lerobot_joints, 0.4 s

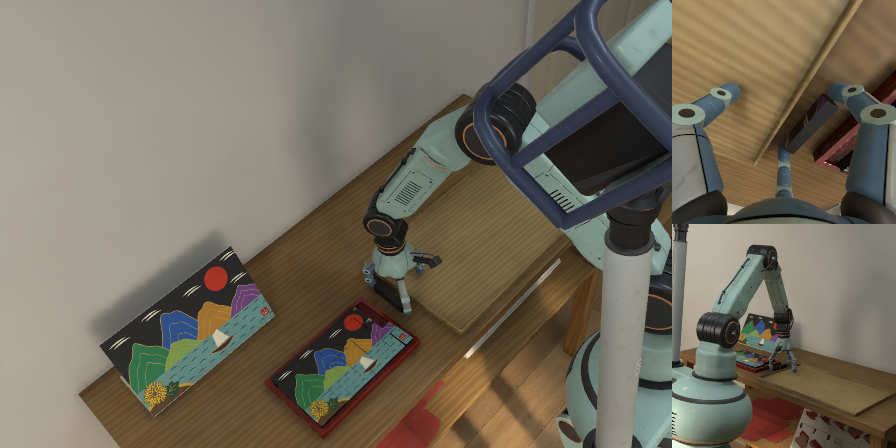R joints -16 36 105 -11 33 -61, 450 123 19, 0 -7 -100, 6 100 -7, 108, tips 0 -62 147, 54 31 147, -54 31 147. Torso joints 278. Base. Camera -226 748 1221, 56 -40 -73, -69 -71 -13
{"j1.pos": -16.4, "j2.pos": 36.4, "j3.pos": 105.3, "j4.pos": -11.2, "j5.pos": 32.6, "j6.pos": -61.0, "grip.pos": 76, "thumb_x.pos": 0.0, "thumb_y.pos": -61.5, "thumb_z.pos": 146.8, "index_x.pos": 53.8, "index_y.pos": 31.3, "index_z.pos": 146.6, "middle_x.pos": -54.0, "middle_y.pos": 31.3, "middle_z.pos": 146.8, "t1.pos": 277.6, "forward.pos": 0.0, "left.pos": 0.0, "turn_left.pos": 0.0}

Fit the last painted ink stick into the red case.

{"j1.pos": -16.4, "j2.pos": 36.4, "j3.pos": 105.3, "j4.pos": -11.2, "j5.pos": 32.6, "j6.pos": -61.0, "grip.pos": 58, "thumb_x.pos": 0.0, "thumb_y.pos": -59.3, "thumb_z.pos": 146.8, "index_x.pos": 46.5, "index_y.pos": 26.5, "index_z.pos": 146.6, "middle_x.pos": -46.7, "middle_y.pos": 27.0, "middle_z.pos": 146.7, "t1.pos": 277.6, "forward.pos": 0.0, "left.pos": 0.1, "turn_left.pos": 0.0}
